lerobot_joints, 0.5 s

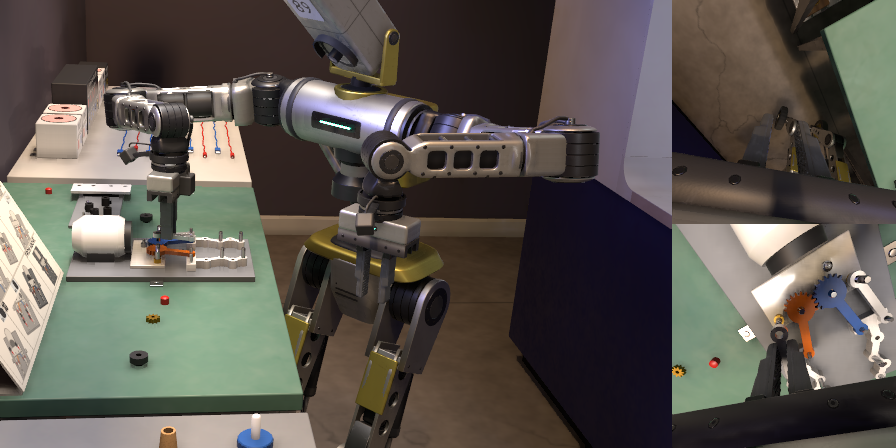R joints 81 48 -77 119 -93 98 -51, 376 -166 984, 0 0 -100, -85 -53 0, 9. L joints 121 67 -117 110 -78 88 48, 400 320 1032, 0 0 -100, 14 -99 0, 26. Torso joints 430. Base. Camera 1380 993 1547, -75 -57 -33, -63 78 7
{"right_j1.pos": 80.7, "right_j2.pos": 47.6, "right_j3.pos": -77.4, "right_j4.pos": 119.3, "right_j5.pos": -92.7, "right_j6.pos": 97.9, "right_j7.pos": -51.0, "right_grip.pos": 8, "left_j1.pos": 121.3, "left_j2.pos": 67.2, "left_j3.pos": -116.7, "left_j4.pos": 110.0, "left_j5.pos": -78.0, "left_j6.pos": 88.5, "left_j7.pos": 47.8, "left_grip.pos": 24, "t1.pos": 429.6, "forward.pos": 0.0, "left.pos": 0.0, "turn_left.pos": 0.0}

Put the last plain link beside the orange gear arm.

{"right_j1.pos": 79.2, "right_j2.pos": 47.4, "right_j3.pos": -78.4, "right_j4.pos": 119.0, "right_j5.pos": -94.7, "right_j6.pos": 96.5, "right_j7.pos": -51.2, "right_grip.pos": 0, "left_j1.pos": 121.4, "left_j2.pos": 67.3, "left_j3.pos": -116.7, "left_j4.pos": 110.1, "left_j5.pos": -78.0, "left_j6.pos": 88.6, "left_j7.pos": 47.8, "left_grip.pos": 24, "t1.pos": 429.6, "forward.pos": 0.1, "left.pos": 0.0, "turn_left.pos": 0.0}
